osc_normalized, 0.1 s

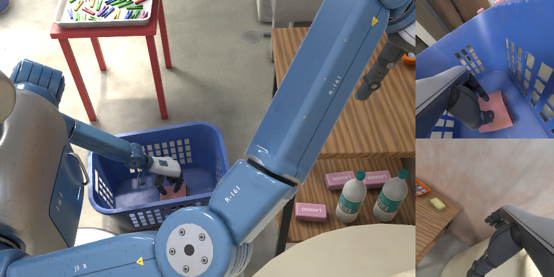R 862 24 1228, 0 0 -100, 100 0 0, 136, tips 21 -16 175, 30 148 177, 6 149 178, -18 150 173, -40 147 146. L 292 532 93, 3 -12 -99, -96 -27 0, 18, tips 19 -31 176, 23 -79 178, 9 -62 104, -14 -57 93, -30 -55 83. Camera 538 -541 1830, -4 61 -79, 100 1 -5

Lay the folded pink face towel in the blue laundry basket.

[0.000, 0.000, 0.000, 0.000, 0.000, 0.000, -1.00, 0.000, 0.000, 0.000, 0.000, 0.000, 0.000, 0.000, 0.000, 0.000, 0.000, 0.000, 0.000, 0.000, 0.000, 0.000, -0.003, -0.001, 0.000, -0.003, 0.003, -0.003, 0.73, 0.000, 0.000, 0.000, 0.000, 0.000, 0.000, 0.000, 0.000, 0.000, 0.000, 0.000, 0.000, 0.000, 0.000, 0.000]
